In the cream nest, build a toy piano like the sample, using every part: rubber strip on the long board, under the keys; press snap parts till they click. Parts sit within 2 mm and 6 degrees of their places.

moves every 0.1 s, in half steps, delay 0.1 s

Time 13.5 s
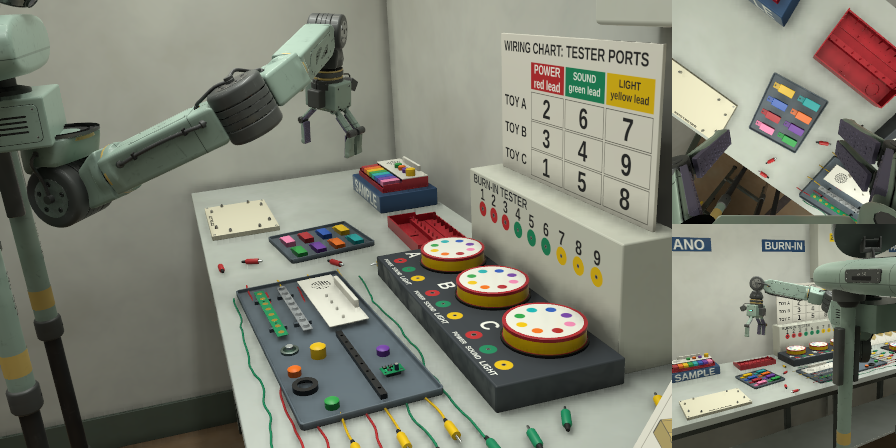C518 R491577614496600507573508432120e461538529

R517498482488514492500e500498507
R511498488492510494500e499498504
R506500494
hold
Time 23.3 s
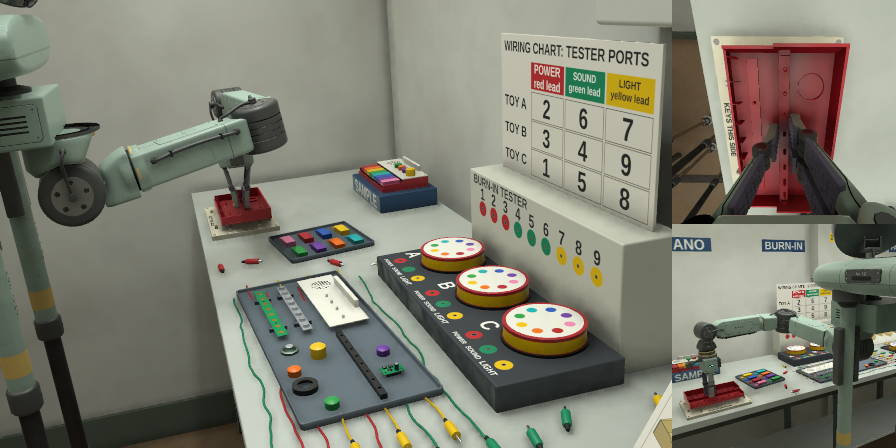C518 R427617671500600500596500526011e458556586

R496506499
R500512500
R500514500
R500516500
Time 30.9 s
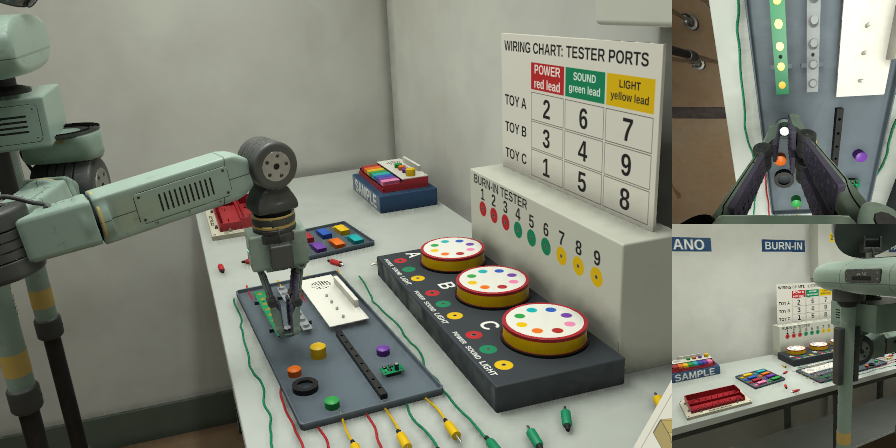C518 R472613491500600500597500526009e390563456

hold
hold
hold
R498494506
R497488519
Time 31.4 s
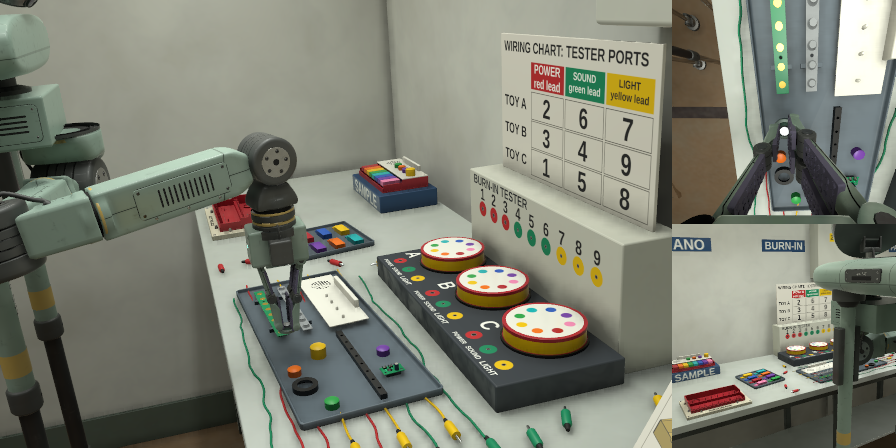C518 R472613492500600500597500526009e390563456

R490490551
R484496581
R477500607
R474500625
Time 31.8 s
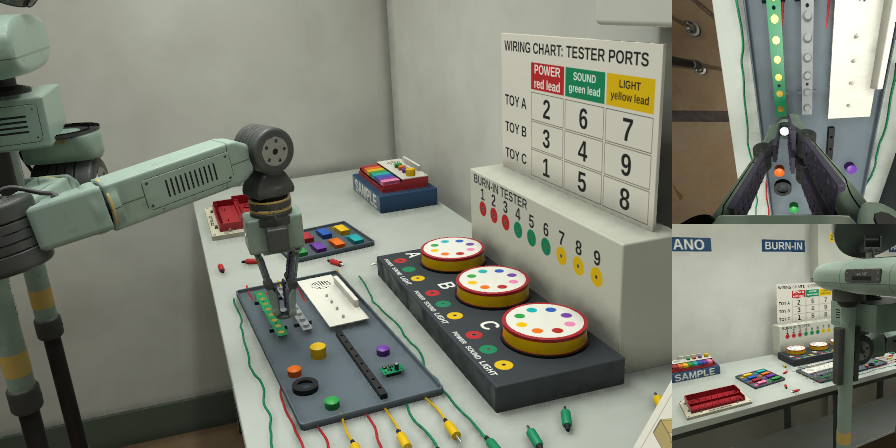C518 R468611510500600499597500526009e395561457

R473500631
R473500634
R472500633
R472500635
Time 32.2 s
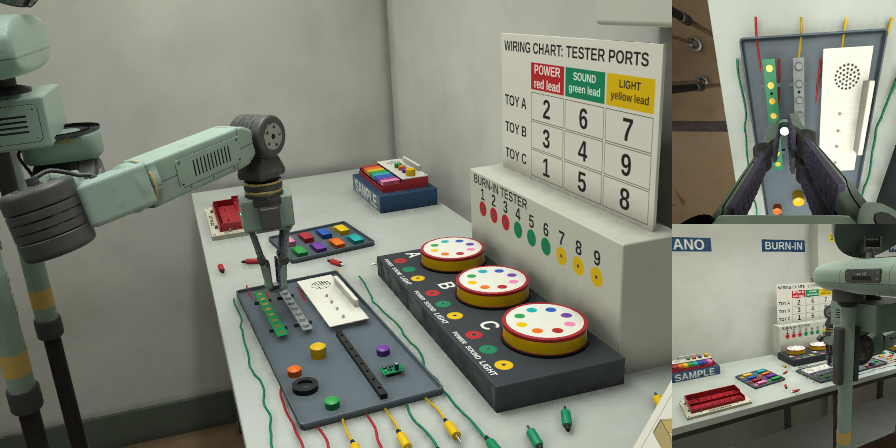C518 R463611534500600499597500526009e410557462

R472500633
R473500634
R471500637e612484577
R473500634
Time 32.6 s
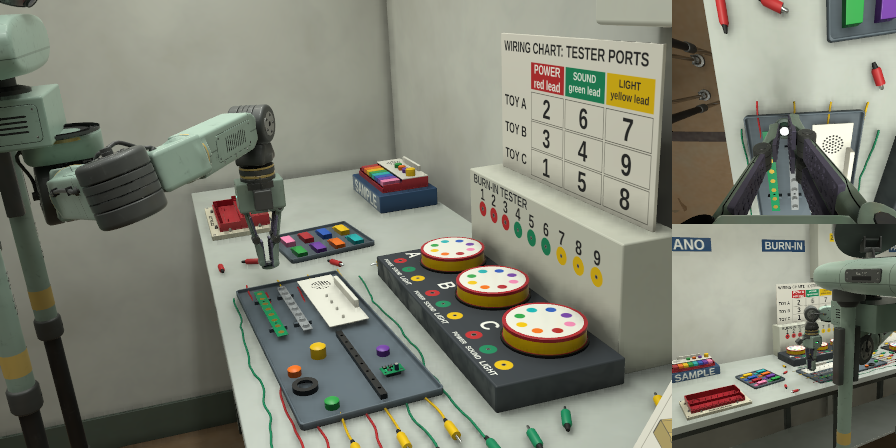C518 R456611565500600499597500526009e432552475

R472500635
R474500636
R472500635
R473498634
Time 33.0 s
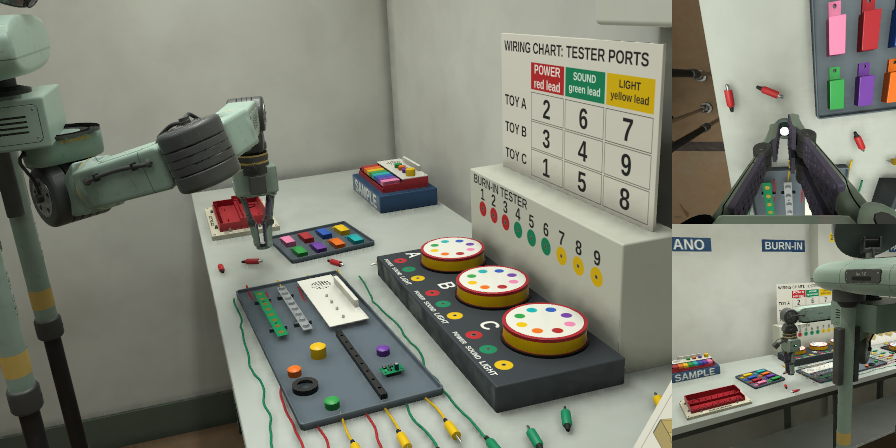C518 R451611592500600499596500526009e453547500

R473498634
R473500638
R474500632
R472500635
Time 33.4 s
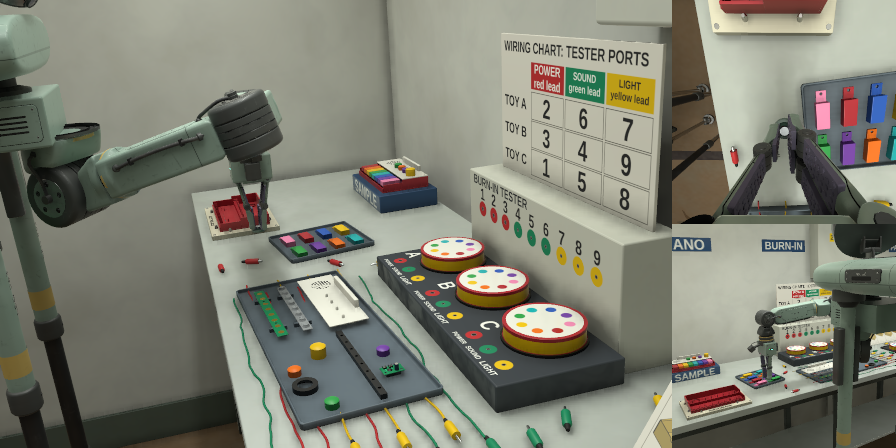C518 R445611617500600499596500526009e463544529

R473500634
R473500634
R474498636
R474500632
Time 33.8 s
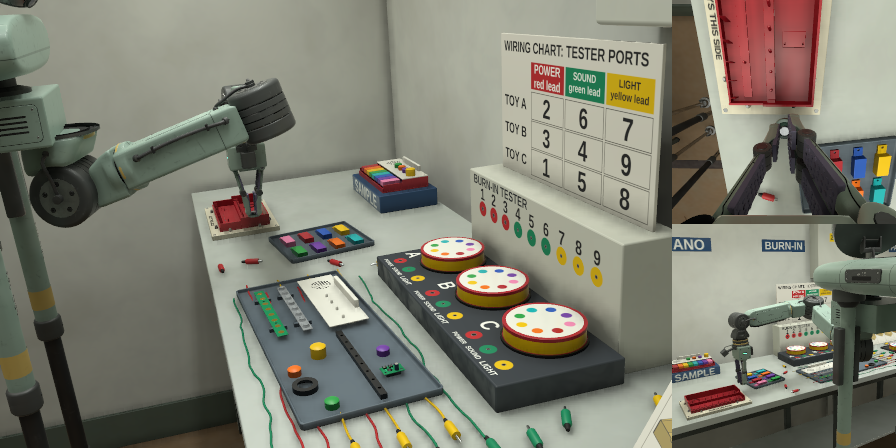C518 R439611648500600499597501526009e464544558

R475500635
R475500635
R475500628
R476500619
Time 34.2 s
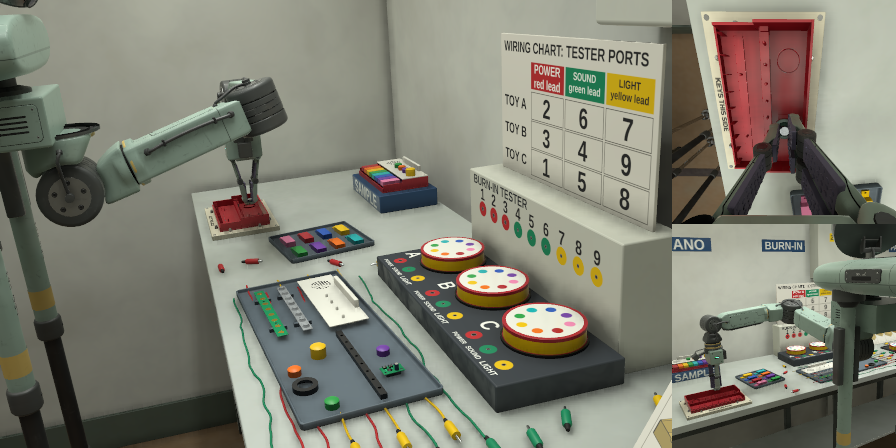C518 R433611675499600499597501526009e456547585

R484500593
R491502564
R499506531
R501510513
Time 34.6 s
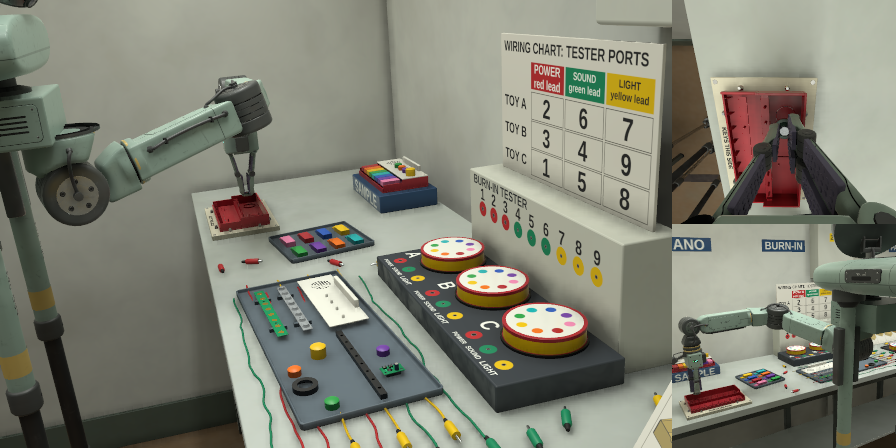C518 R430612686500600499597501526009e449550598

R503508502
hold
hold
hold
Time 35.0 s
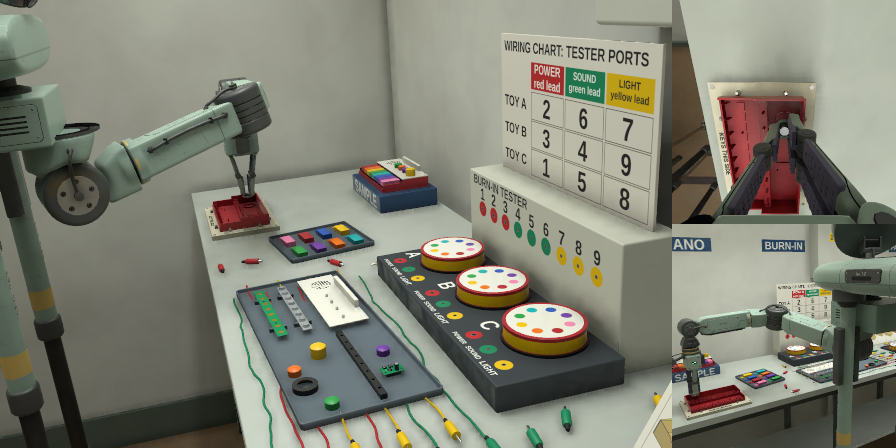C518 R431613686500600500597500526009e449550598

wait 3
R500506500
R500510500
R500518500
R500524500
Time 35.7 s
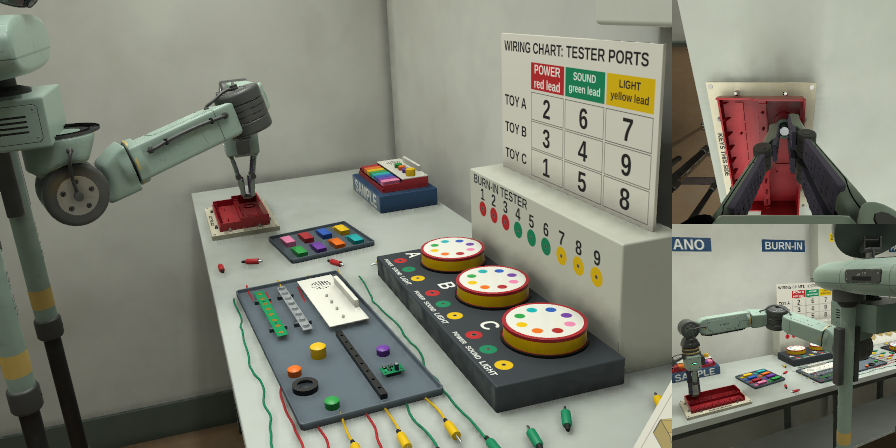C518 R431615686500600500597500526009e449551598

R500524500
R500522500
R500516500
R500512500
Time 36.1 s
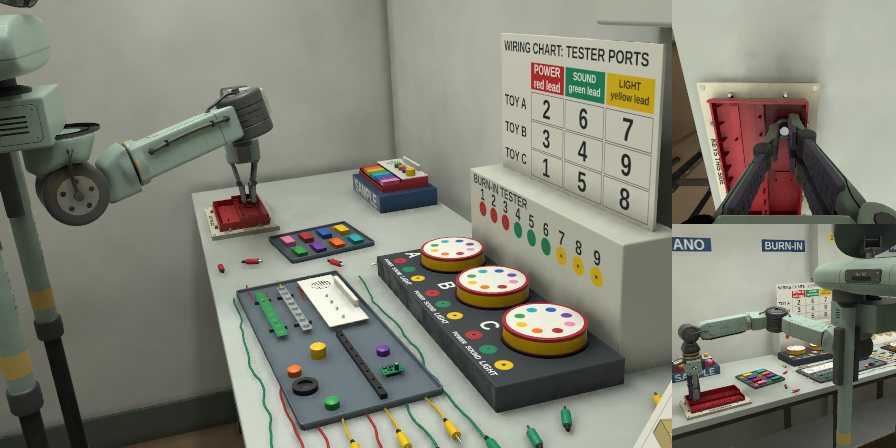C518 R431619686500600500597500526009e449553598

R500508500
hold
hold
R500502500500500500508
R500500500
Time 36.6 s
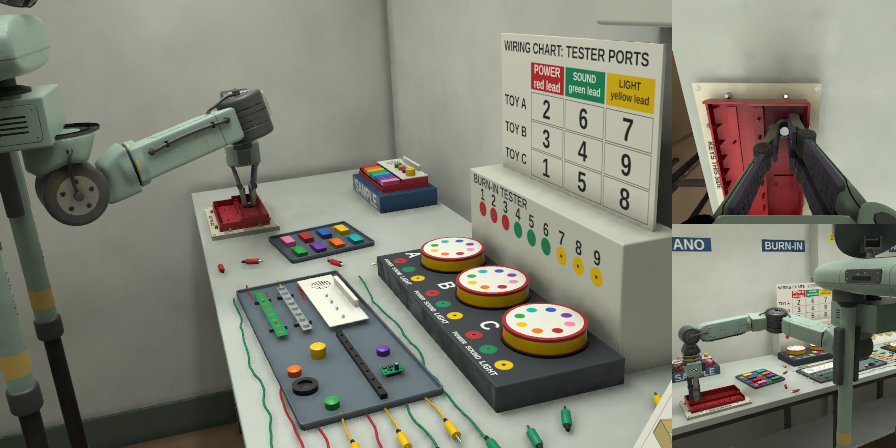C518 R431620686500600500597500526009e450553598

hold
hold
hold
R500486500
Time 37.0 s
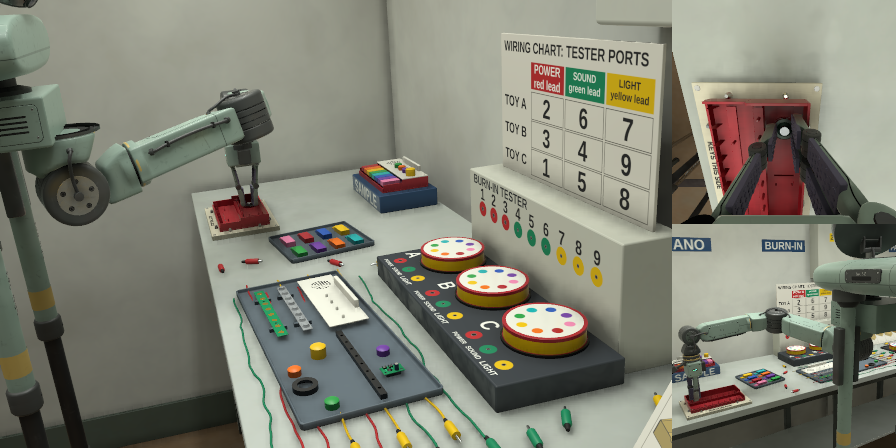C518 R431620686500600500597500526018e450553598

R500474500
R500464500
R501466496500502500524
R504478483
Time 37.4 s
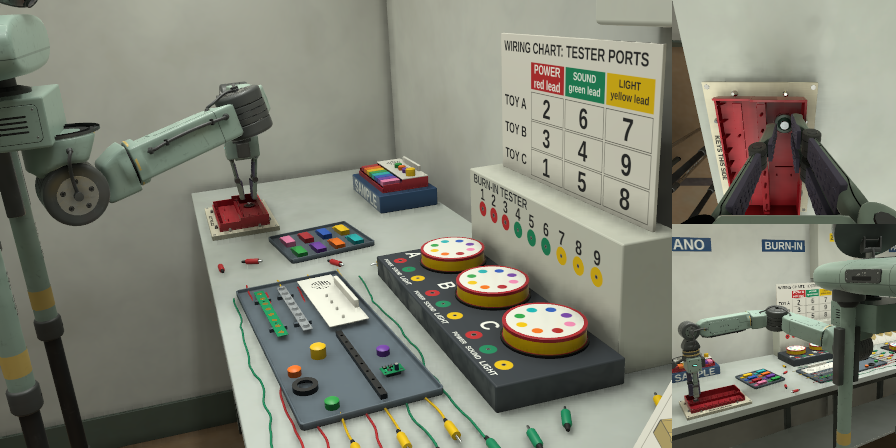C518 R431613686500600500597500525018e449550598

R508492462500504500500
R516498429500510500500
R523500397500514500500
R528500375500516500500
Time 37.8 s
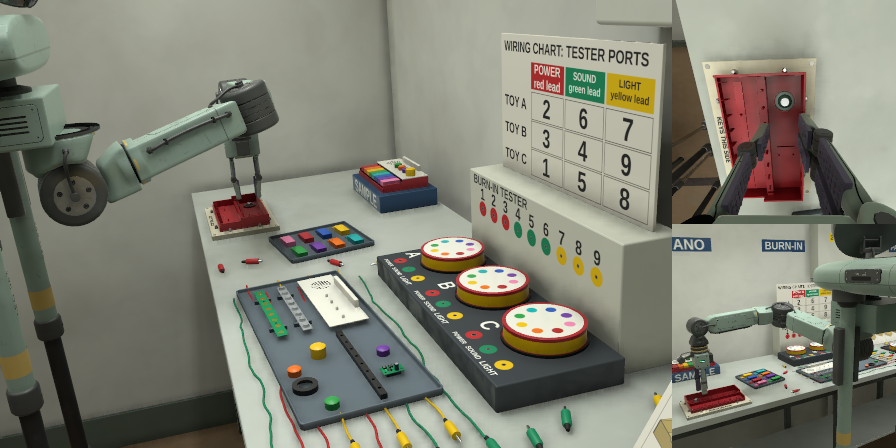C518 R434612673501600501598499520042e456547585

R530500366499516502500
R529500363499516502500
R530500361499518502500e526492364
R530500361497518501500
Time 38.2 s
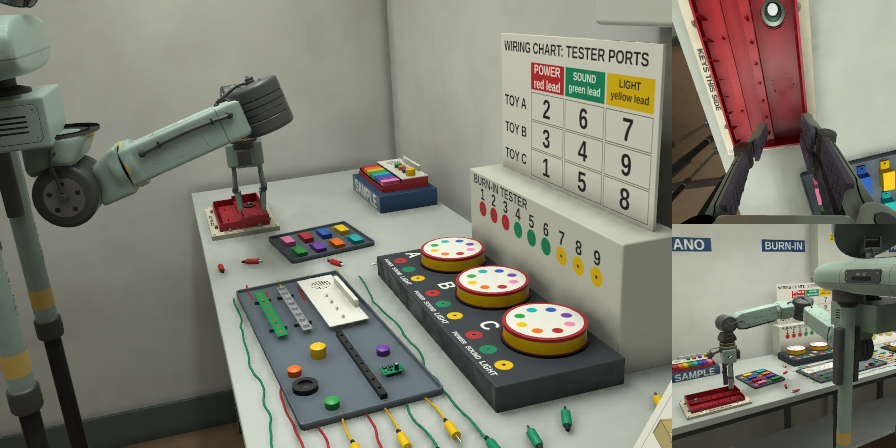C518 R441612642501600501600499507042e464544558

R530500361497518501500
R532500362497516501500
R531500360499516502500
R531500364499516502500
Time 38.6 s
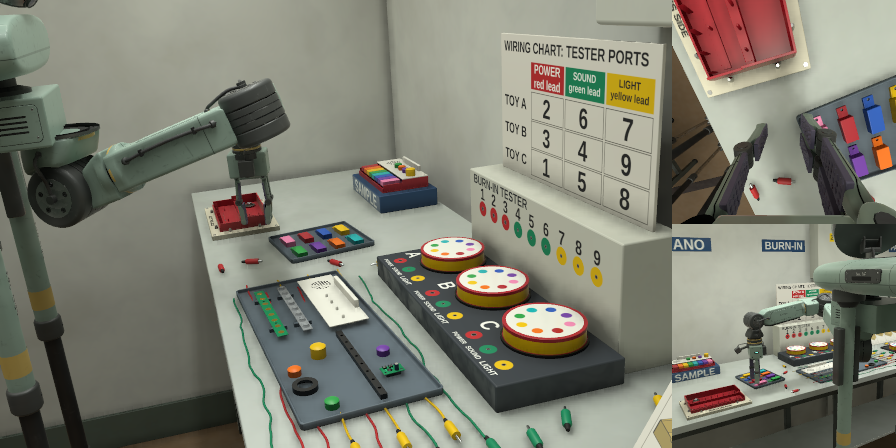C518 R446612617501600501600499496042e462542527

R530500366496518502500
R529500363496518502500
R530502361497518501500
R531500360500518500500
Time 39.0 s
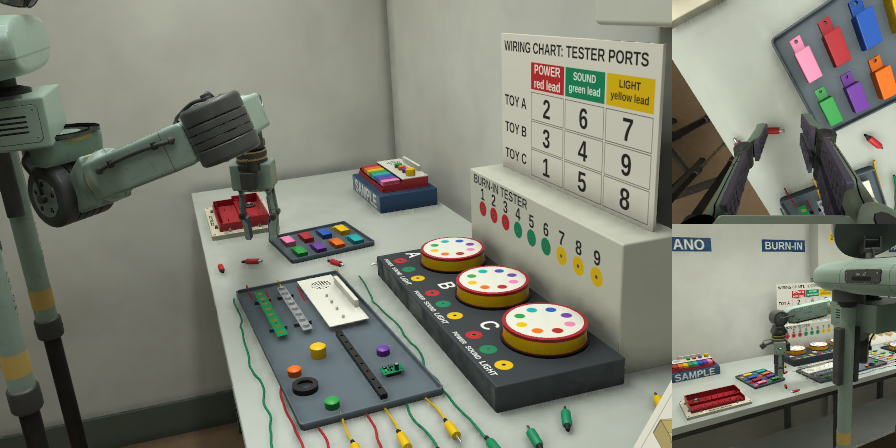C518 R452612588500600501599500484042e450543498

R531500364499516502500
R531500364497516501500
R531500364497516501500e396524404
R531500360498518499500
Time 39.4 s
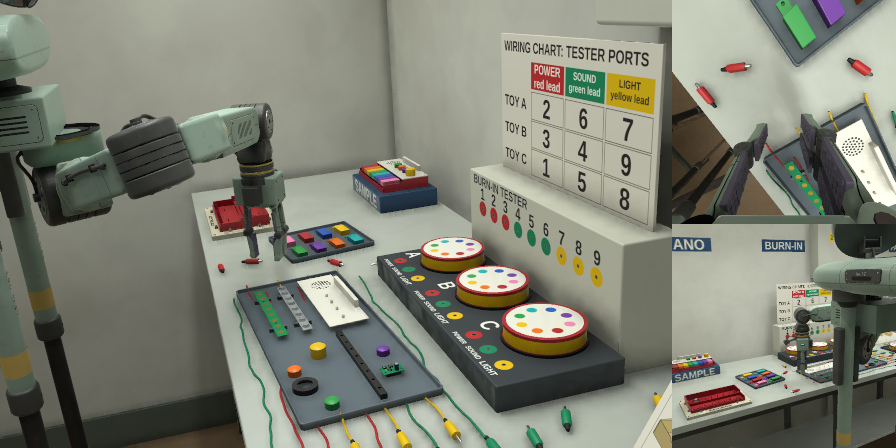C518 R458612561500600500596500472042e430547475

R533500361500518500500
R531500364497516501500
R531500364497516501500
R531500364497518501500
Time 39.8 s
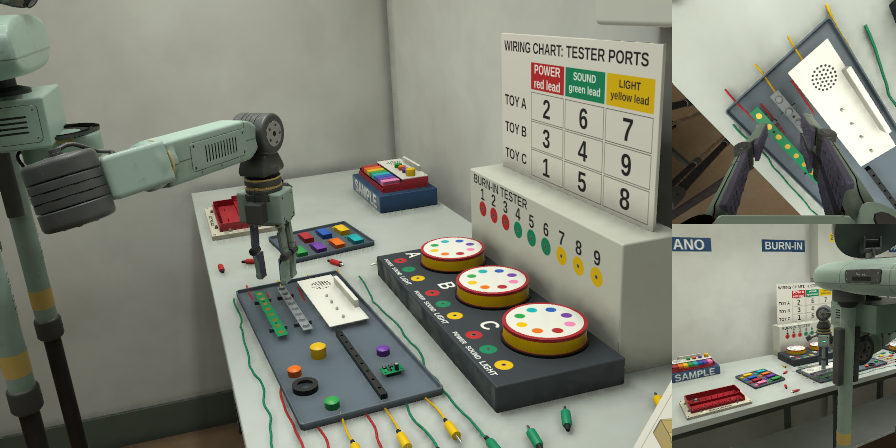C518 R465612532500600501592500461042e408551462

R532500362498518499500
R530502366498516499500
R531502360498516499500
R531500364500516500500
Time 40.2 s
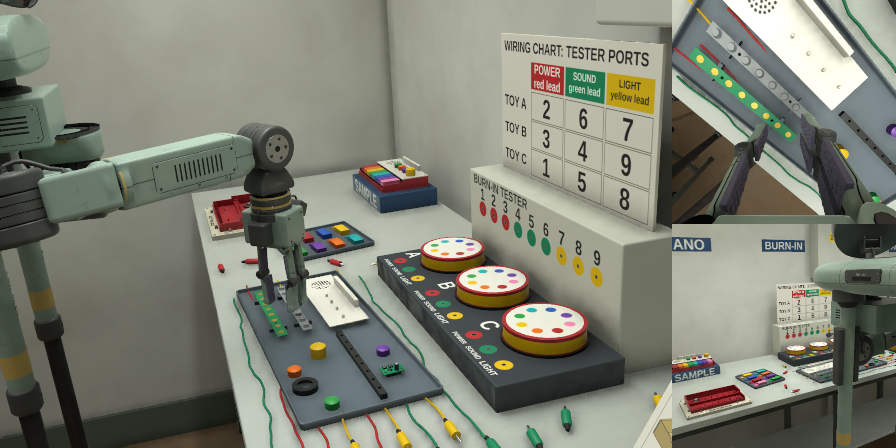C518 R472612500500600501586500449042e393555457

R531500367497518501500
R531500367497518501500
R529500370498516499500
R526506390498514499500
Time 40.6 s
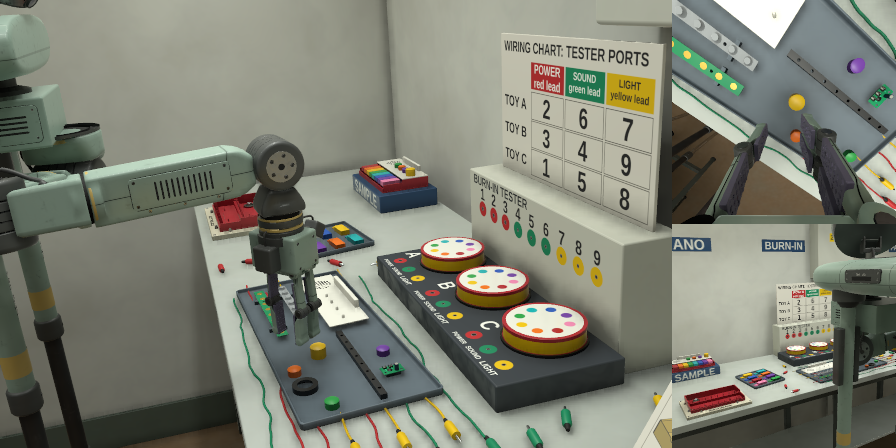C518 R477612473500600501579501439042e389556457

R520512417498510499500
R514520450498506499500
R509524479
R505518496
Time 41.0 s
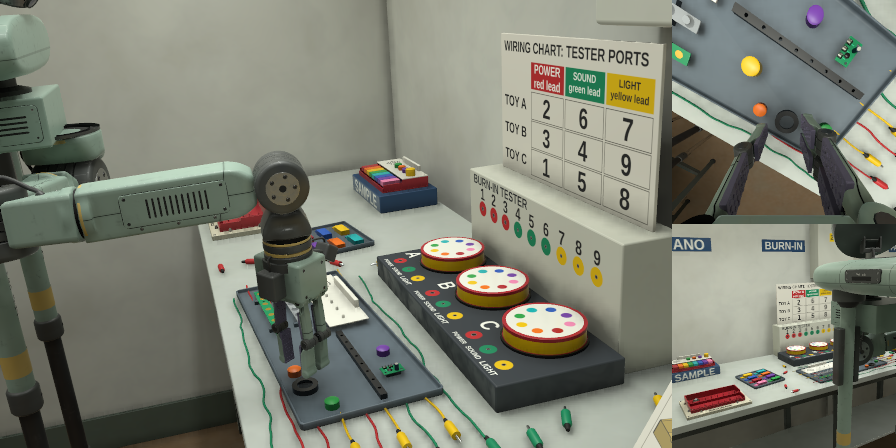C518 R480617464500600501577501436042e390558456

hold
hold
hold
hold
hold
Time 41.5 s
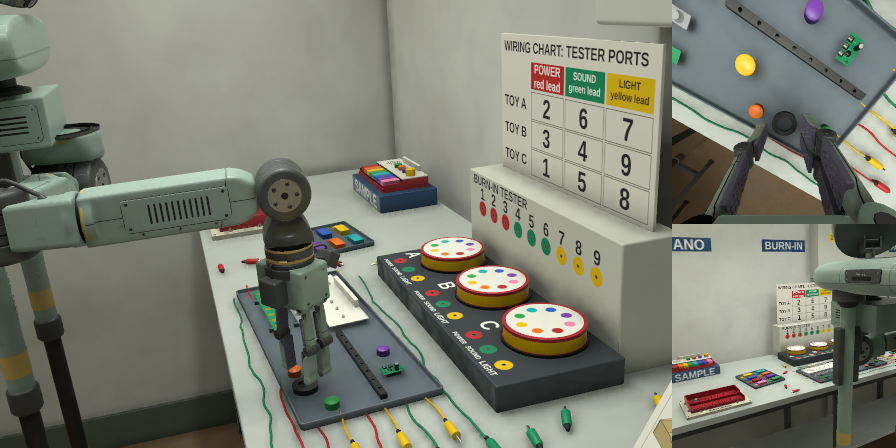C518 R480617464500600500577500436042e390559456

hold
hold
R502500501
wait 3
R499510497
R499520497
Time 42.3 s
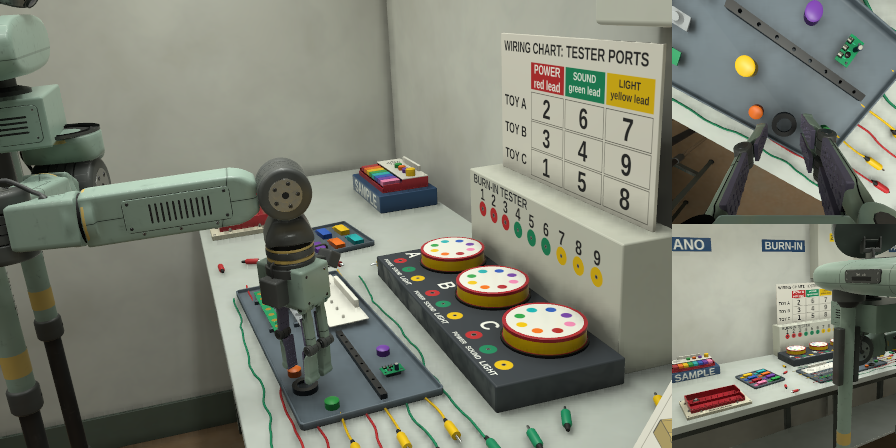C518 R480617464500600500577500436042e390559456

R501526498
R500524500
R500518500
R500510500
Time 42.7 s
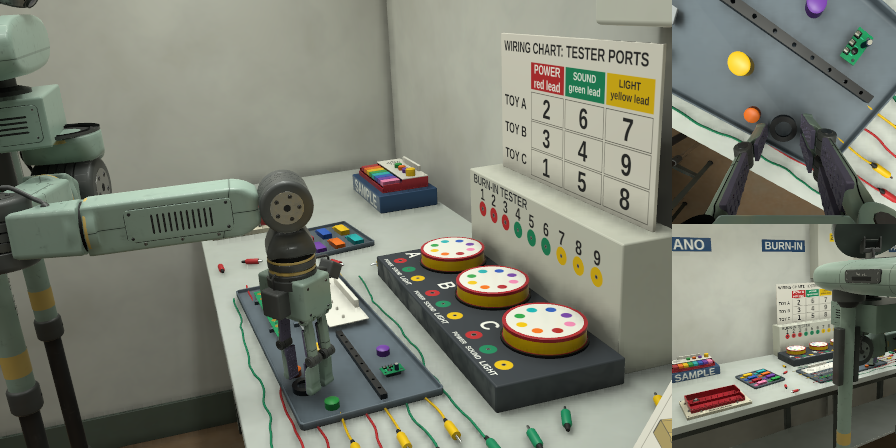C518 R480622464500600500577500436042e390561456

R500504500
R500502500
R500502500500500500482
R500500500
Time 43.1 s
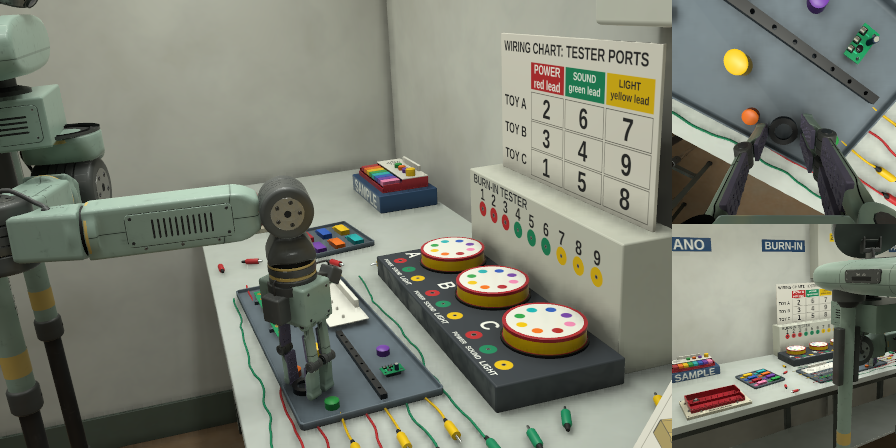C518 R480623464500600500577500436042e390562456

hold
hold
hold
hold
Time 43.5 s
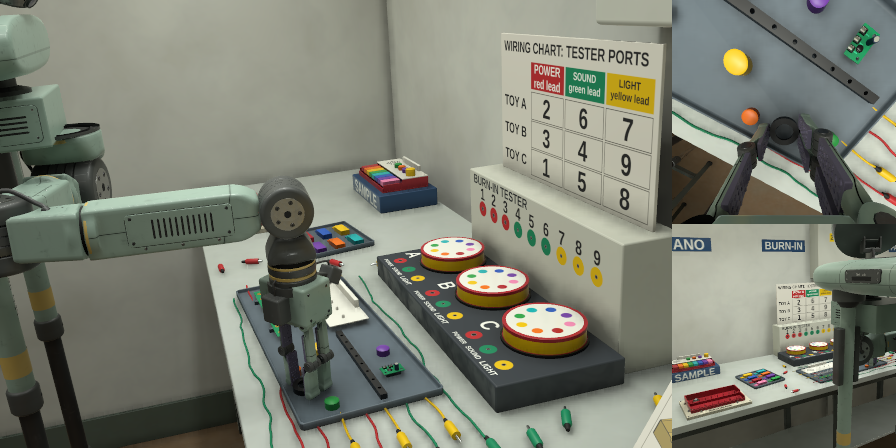C518 R480623464500600500577500436035e390562456

hold
hold
hold
hold
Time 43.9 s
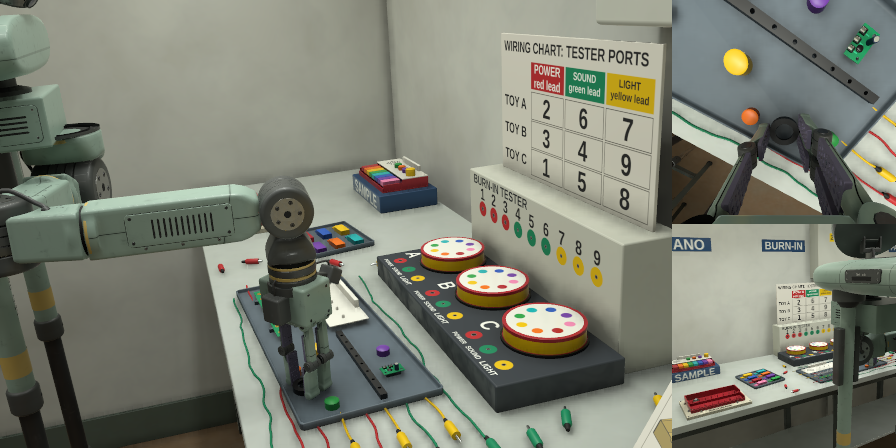C518 R480623464500600500577500436035e390561456

R500484500
R500468500
R500454500
R500454500
R500470500
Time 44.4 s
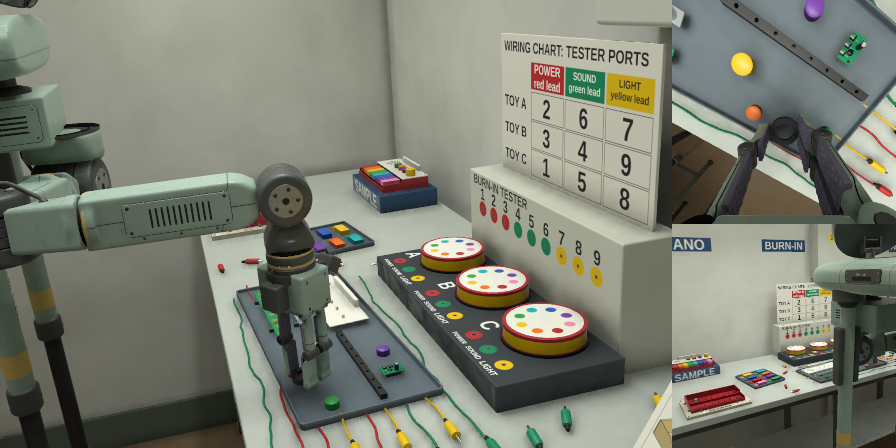C518 R480616464500600500577500436035e390558456

hold
R500500500
hold
hold
R497494508
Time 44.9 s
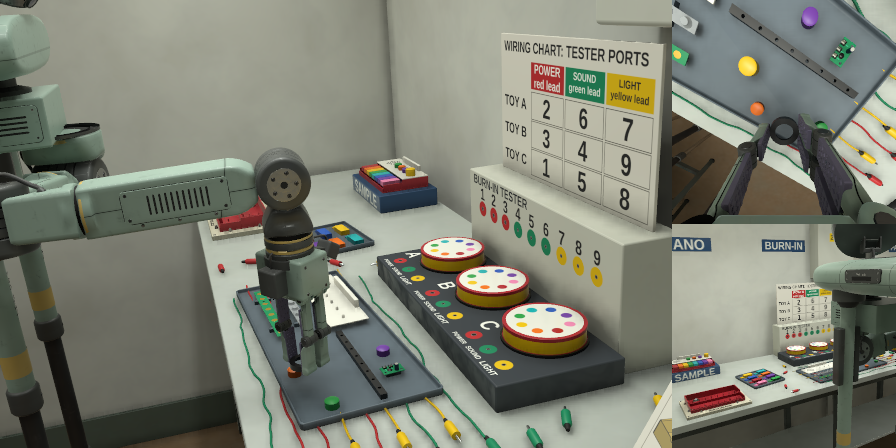C518 R480613464500600500577500436035e390557457

R496488521500502500500
R489490548500504500500
R484496578500506500500
R478500608500508500500e500498500
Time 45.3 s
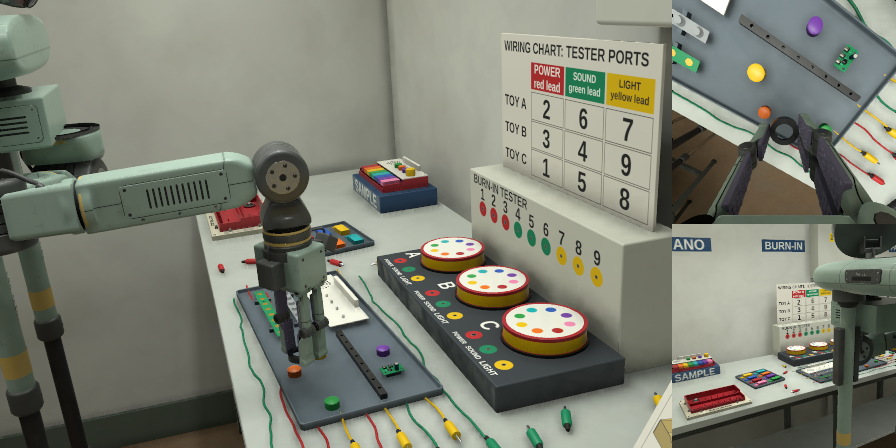C518 R479612471500600500575500434035e389555457

R474500625500510500500
R472500633502510501500
R472500633502510501500
R470500634502512501500
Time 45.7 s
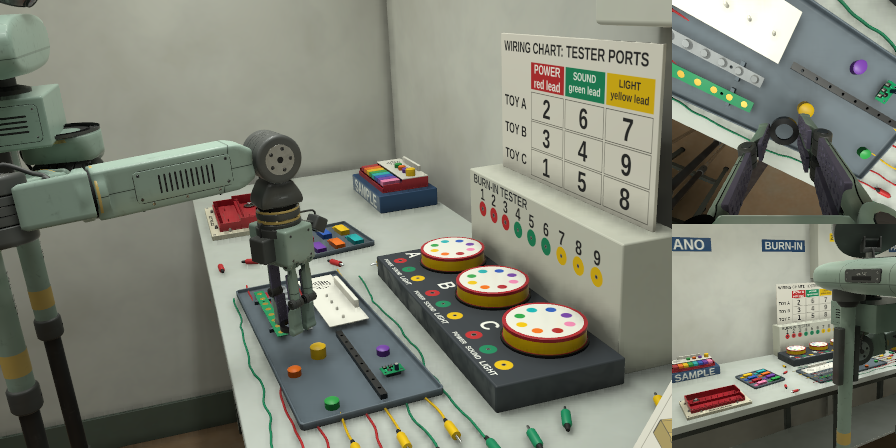C518 R472612500501600499570499429035e392553458

R470500634502512501500
R470500634502510501500
R473500634502510501500
R472500635502510501500
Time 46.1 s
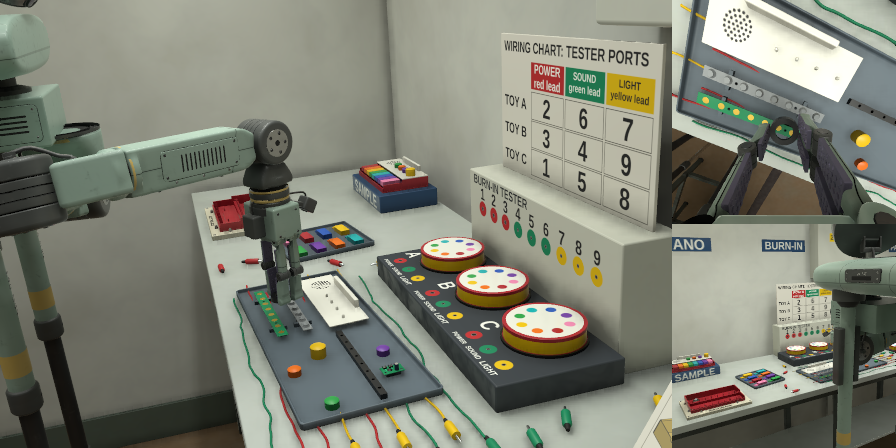C518 R467612524500600499565499424035e405548462

R472500635502510501500
R472500633503510499500
R472500635503510499500
R472500635503512499500
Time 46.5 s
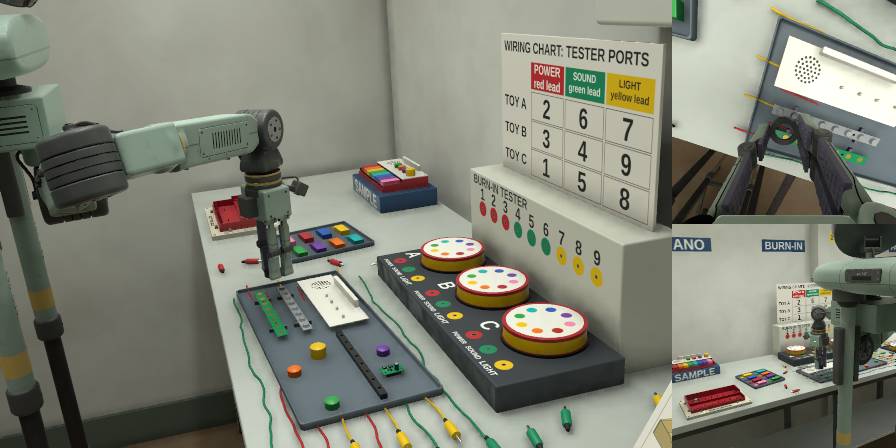C518 R461612551500600499559499419035e424542473

R472500635502512501500e608486591
R472500635502510501500e611516596
R473500634502510501500e603516605
R471500637503510499500e591500623
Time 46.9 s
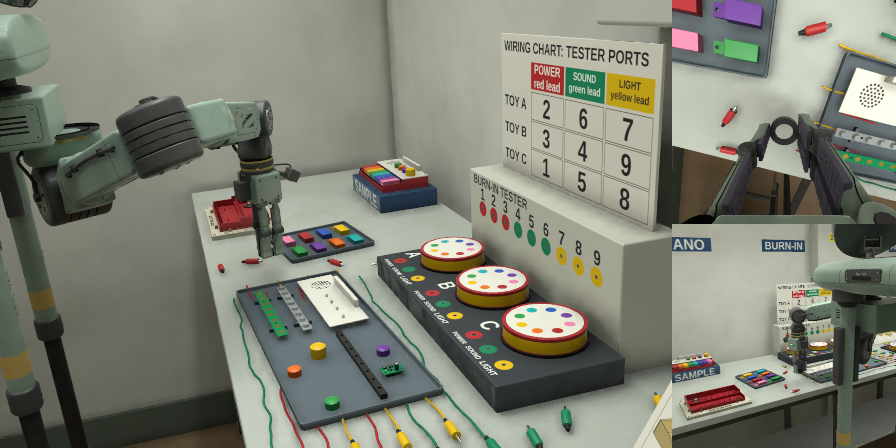C518 R455612579500600499553500415035e446542493

R471500637501510498500
R472498635503510499500e569512635
R472498635503510499500e560526637
R472500635502510501500e545518638
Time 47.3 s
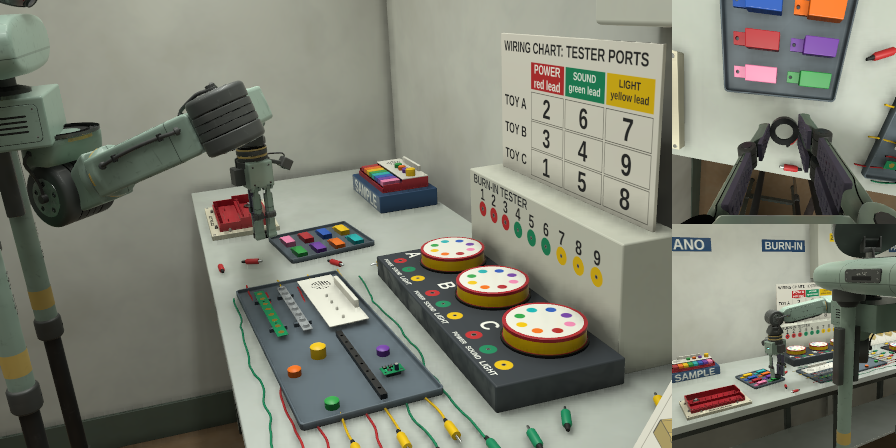C518 R448612610500600500545500411035e461543521

R473500634501510498500e525500642
R472500635501512498500
R472500635503512499500
R473500634503510499500
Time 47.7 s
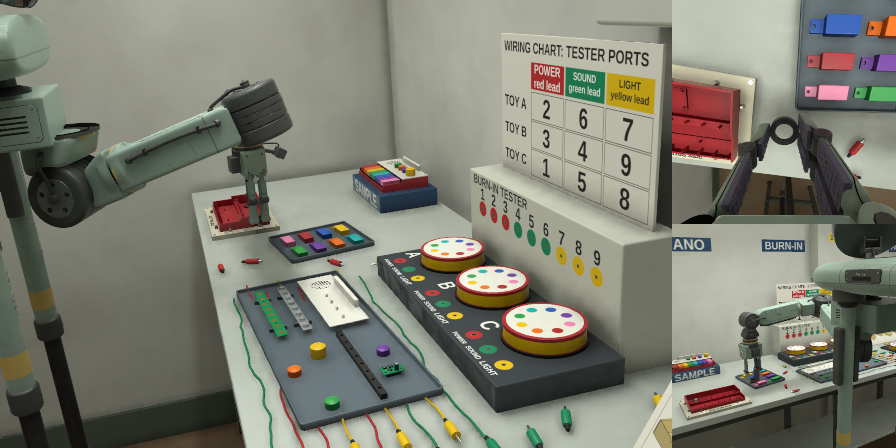C518 R442612638500600499538499407035e464543551

R473500634503510499500
R472500635501510498500
R474500636501510498500
R475498630504510498500
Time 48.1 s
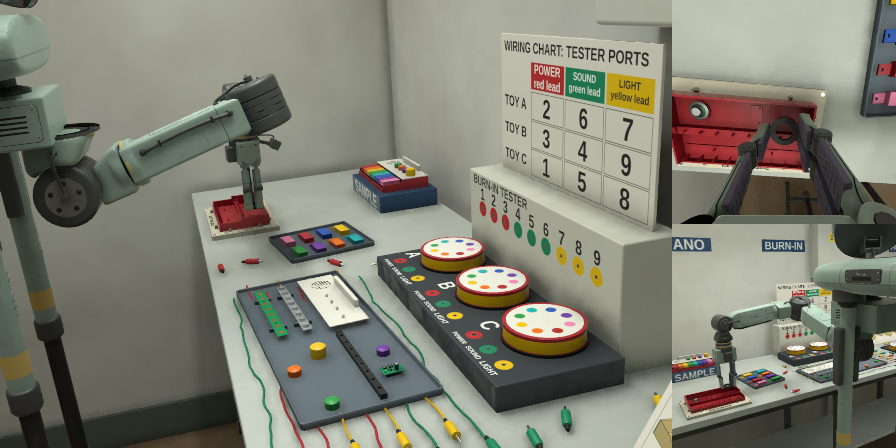C518 R436612662499600499532499405035e458545579

R478500620504510498500
R483500594503508499500
R490502565
R498504532503502499500
